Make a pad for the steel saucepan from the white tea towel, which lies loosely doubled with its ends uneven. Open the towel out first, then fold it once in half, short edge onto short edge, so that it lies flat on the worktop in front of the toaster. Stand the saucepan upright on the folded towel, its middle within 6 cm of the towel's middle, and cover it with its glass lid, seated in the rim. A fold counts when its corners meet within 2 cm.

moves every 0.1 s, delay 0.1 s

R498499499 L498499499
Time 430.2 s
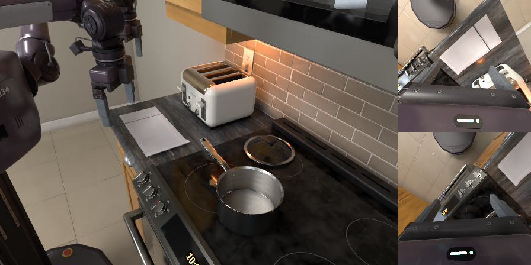C534 R450591408500600500527500596110e387526363 L441590497500600500528500596110e367525512

R498498499 L498498499
R498494499e501496502 L499494499e502494500
R498489499e502490501 L499488499e503488500
R498484499e502484501 L498483499e502483501
R498480499e501481503 L498479499e502480500
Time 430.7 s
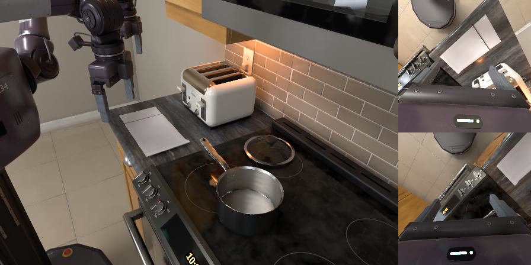C534 R450586408500600500527500596110e387521364 L441586497500600500528500596110e367520512

R498475499e499479506 L498474499e502477498
R498474499e499479506 L498473499e502477497
R499475499e500480505 L499475499e502478498
R499478499e501480504 L499478500e503479499
R498481499e501481502 L499481500e502480501
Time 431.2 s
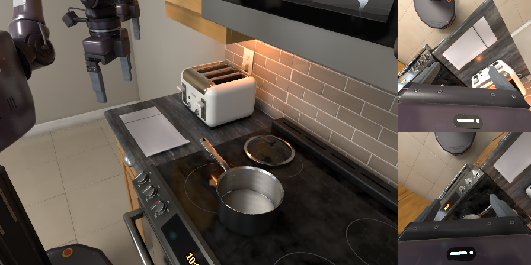C534 R451573408500600500527500596110e386509365 L441572497500600500528500596110e367508511

R498480499e501481502 L498480499e502480500
R498480499e502481501 L498480499e502480500
R498479499e502481502 L498479499e502479500
R498479499e501480503 L498478499e503479500
R498478499e501480503 L499477499e503479500
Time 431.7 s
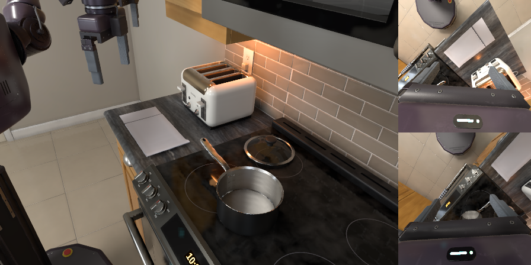C534 R451562408500600500527500596110e386498365 L441561497500600500528500596110e366497511

R498479499e501480503 L499478499e503479500
R498479499e501480502 L498479499e502479500
R498480499e502481502 L498480499e502480500
R498479499e501481502 L498479499e502480500
R498479499e501481503 L498479499e503479500
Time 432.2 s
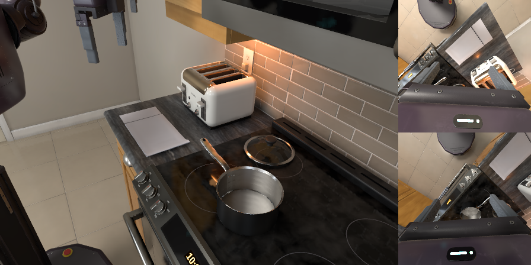C534 R450550408500600500527500596110e386486365 L441550497500600500528500596110e366486511

R498479499e501481503 L498479499e503479500
R498480499e502481502 L498479499e503480500
R498481499e502481501 L498480499e503480501
R498485499e504482498 L499484499e503482503
R498490499e504487498 L499489499e503487503
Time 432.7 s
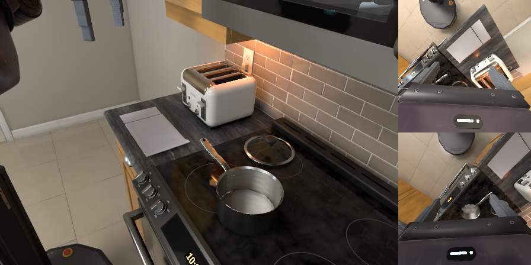C534 R450540408500600500527500596110e387475364 L441540497500600500528500596110e367475512

R498495499 L498495499
hold
hold
hold
hold
hold
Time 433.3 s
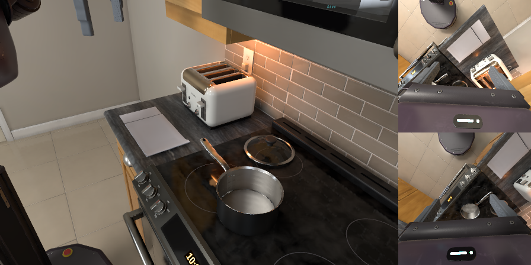C534 R451539408500600500527500596110e387474364 L441539497500600500528500596110e367473512

L498500501500501499500
L499503504500503499500
L500506509499505499500
L501510513498507498500e501509513
L501515516498510497500e500514517
L501520518498513497500e500517519
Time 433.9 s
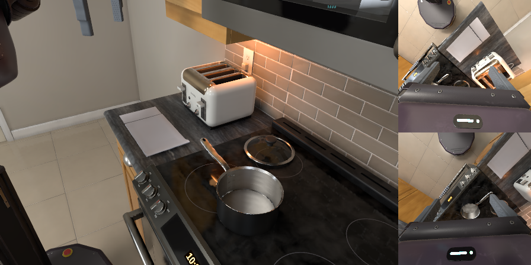C534 R451539408500600500527500596110e387474363 L442542502502600498536501593110e365478518

L502524519498515497500e501521520
L503529518498518496500e502524522
L503535515498521496500e503528523
L504541511499523496500e505532524
L505546506499526495500e508535523
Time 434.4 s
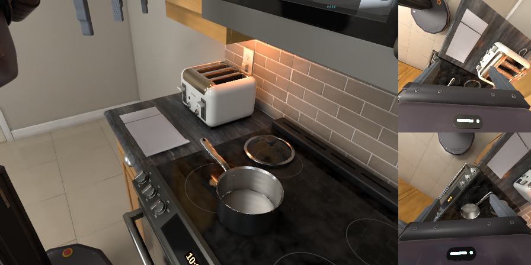C534 R450539408500600500527500596110e387474363 L445559512507599491566502575110e365492530

L507549500499529495500e512537522
L508552492500533494500e516540520
L509553484502536493500e519542517
L511552475503538493500e524542514
L511551468503541492500e529542509
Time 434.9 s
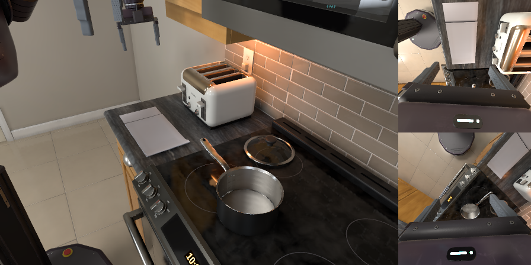C534 R451539408500600500527500596110e387474363 L450588508510598486597494523110e374514540

L511547461504543491500e532537504
L511543456506545490500e536535500
L510538452508547490500e540532497
L510532451510547489500e541526492
L508527452511547488500e540522488
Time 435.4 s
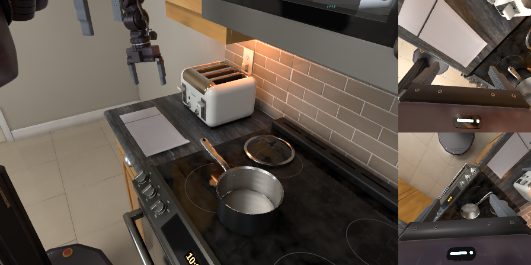C534 R451539408500600500527500596110e387474363 L457613485514598486578481441110e394532540

Re502501505 L506521454513547487500e539516485
L506516458515547487500e540510482
L507511461517548486500e541502479
L504509466517544487500e535500479
L505504472517540487500e530496479
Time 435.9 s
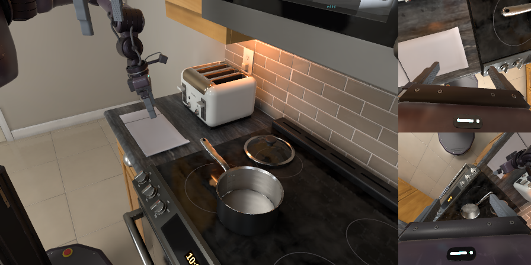C534 R451539408500600500527500596110e387474363 L462623462529596495498495400110e414537530

L505502478518537488500e528493479
L506498482519534488500e527491478
L505497486519531489500e523490478
L505496490517527490500e518490483
L505495493515523491500e513488485
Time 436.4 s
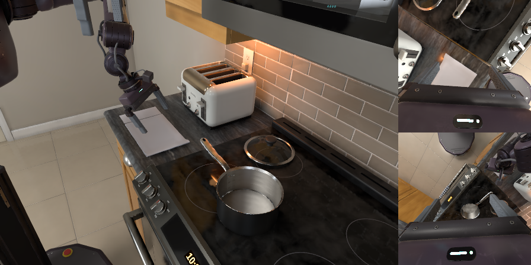C534 R451539408500600500527500596110e387474363 L465623452548588502441534427110e428532519

L505494495514519492500e510489485
L504494496512516493500e509491488
L502496498509512495500e508493492
L501496498506508496500e504495495
L500497499504504498500
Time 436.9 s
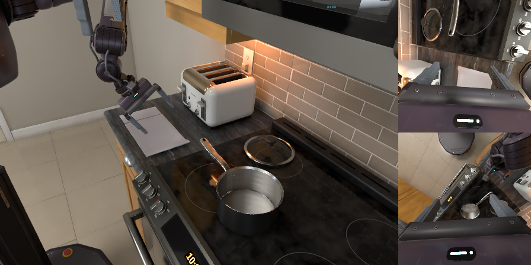C534 R451539408500600500527500596110e387474363 L468621451560580504428555457110e432527513

hold
hold
hold
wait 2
L497498498
hold
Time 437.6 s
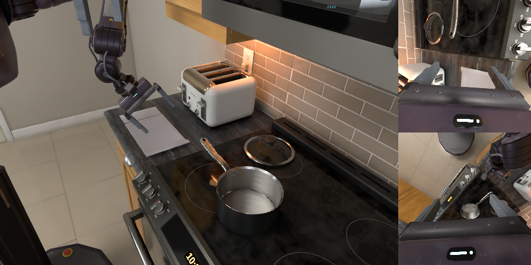C534 R451539408500600500527500596110e387474363 L469621451561579504428557460110e432527512

hold
L498499499
hold
R497500497 L500500498500500500495
R494500485500496499500e493495486 L512504493e502508498
R490501469500492498500e486491470 L525508488e506512493
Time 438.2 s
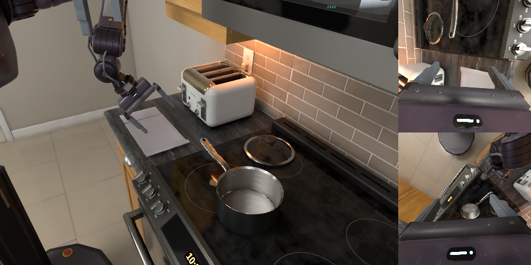C534 R450539407500600500526500596110e386473360 L469621450561579504428557460110e433528512

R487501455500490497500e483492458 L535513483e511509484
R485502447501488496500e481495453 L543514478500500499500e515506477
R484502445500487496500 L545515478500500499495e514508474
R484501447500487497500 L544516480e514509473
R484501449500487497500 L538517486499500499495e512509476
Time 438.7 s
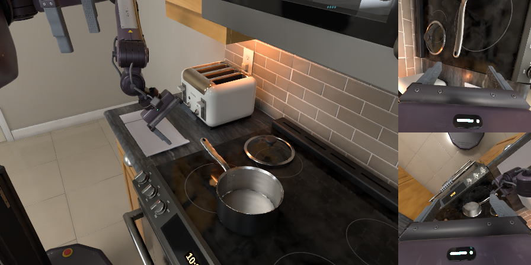C534 R444540381507600501505499600110e373470335 L491629440561579505428557460100e441533499

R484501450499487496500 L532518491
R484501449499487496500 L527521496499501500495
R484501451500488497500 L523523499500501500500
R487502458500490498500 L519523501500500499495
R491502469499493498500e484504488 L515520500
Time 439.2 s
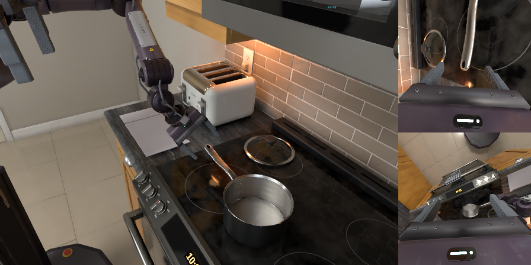C534 R436541354513599504481499598110e357474316 L508641436561579504428557460085e444539490

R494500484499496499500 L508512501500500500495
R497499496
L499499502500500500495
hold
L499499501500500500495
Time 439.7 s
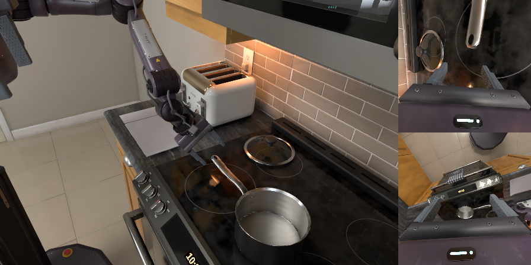C534 R434542348514599504475500597110e354475315 L511646437561579505429557460075e444541488

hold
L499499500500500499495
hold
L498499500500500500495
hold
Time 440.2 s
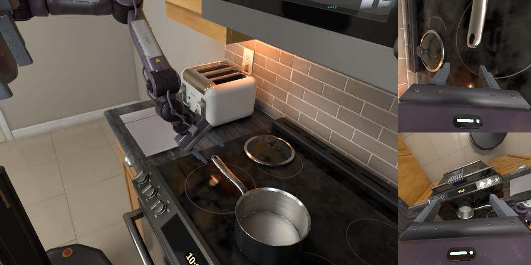C534 R435542347514599504476500597110e354475315 L511646437561579505429558460060e444541488

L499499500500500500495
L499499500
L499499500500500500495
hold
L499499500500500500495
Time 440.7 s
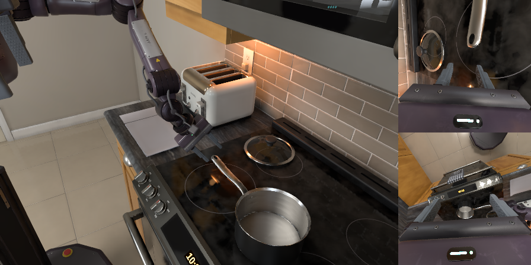C534 R435542348514599504476500597110e354475315 L511646437561579505429558460050e444541488

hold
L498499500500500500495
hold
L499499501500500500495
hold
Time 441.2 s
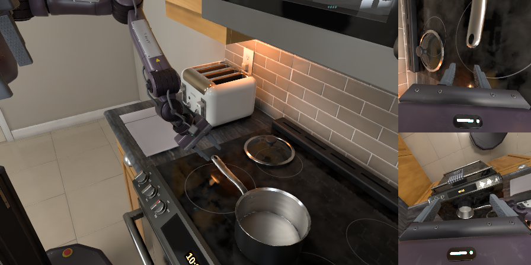C534 R435542348514599504476500597110e354475315 L511646436561579505429558460035e444541488

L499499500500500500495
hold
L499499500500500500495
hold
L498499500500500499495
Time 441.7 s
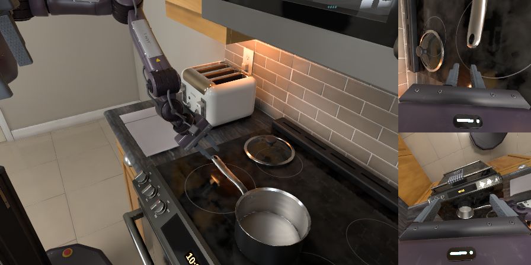C534 R435542348514599504476500597110e354475315 L511646437561579505429557460025e444541488

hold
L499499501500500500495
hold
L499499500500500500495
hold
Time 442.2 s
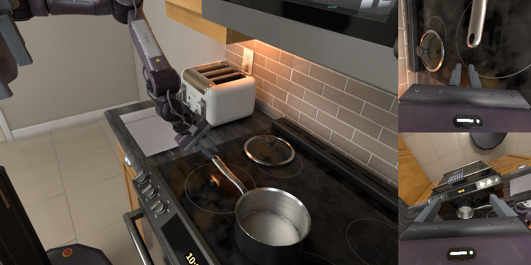C534 R435542348514599504476500597110e354475315 L511646437561579505429558460010e444541488

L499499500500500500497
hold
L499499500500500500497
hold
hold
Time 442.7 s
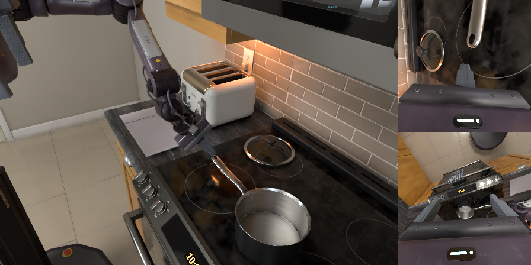C534 R435542348514599504476500597110e354475315 L512646437561579505429558460000e444541488

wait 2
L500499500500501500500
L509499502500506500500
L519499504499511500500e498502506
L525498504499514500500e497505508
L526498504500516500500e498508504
